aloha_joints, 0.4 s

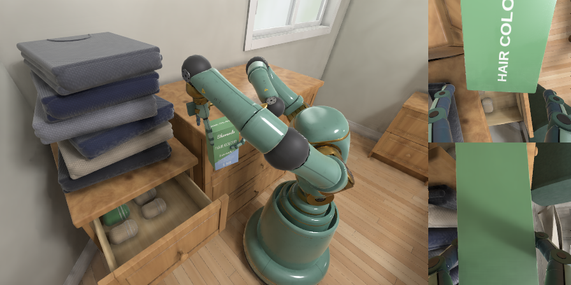R joints 145 17 -91 125 65 -70 3, 391 101 386, 75 43 -50, -50 87 0, 48, tips 0 -31 96, 0 27 97. L joints 150 27 -107 65 129 -113 -20, 459 138 441, -9 -5 -99, -50 87 0, 83, tips 0 50 96, 0 -49 97. Torso joints 107. Camera 400 578 762, 6 -78 -63, -100 -9 3
[2.614, 0.476, -1.861, 1.128, 2.256, -1.965, -0.352, 1.00, 0.000, 0.050, 0.096, 0.000, -0.049, 0.097, 2.536, 0.290, -1.594, 2.183, 1.134, -1.224, 0.053, 0.57, 0.000, -0.031, 0.096, 0.000, 0.027, 0.097, 0.107]

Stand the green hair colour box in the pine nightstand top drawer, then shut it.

[2.639, 0.525, -1.832, 1.310, 2.298, -1.915, -0.218, 1.00, 0.000, 0.049, 0.096, 0.000, -0.049, 0.097, 2.536, 0.291, -1.594, 2.183, 1.134, -1.224, 0.053, 0.39, 0.000, -0.001, 0.089, 0.000, -0.013, 0.076, 0.107]
